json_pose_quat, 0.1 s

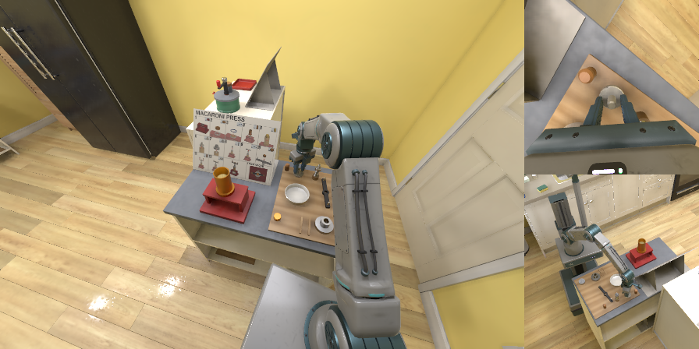R 619 248 843, 0 0 -100, 76 -65 0, 31. Camera -4 181 1465, 62 26 -74, 39 -92 0
{"arm": {"position": [0.619, 0.248, 0.843], "rotation": [0.001, -0.908, -0.420, 0.000], "gripper": 0.031}}

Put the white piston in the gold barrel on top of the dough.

{"arm": {"position": [0.619, 0.249, 0.841], "rotation": [0.001, -0.908, -0.420, -0.001]}}
